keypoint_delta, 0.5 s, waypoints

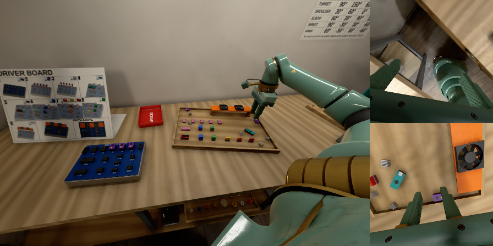R 331 342 476, -1 100 0, 5 0 100, 34. L -490 176 -38, 0 100 0, 79 0 61, 110. Base. Head -38 40. Camera 413, 0 64 77, 100 0 0

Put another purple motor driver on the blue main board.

R531525509503501500504501500 L500500500499500500499500500 B500500500
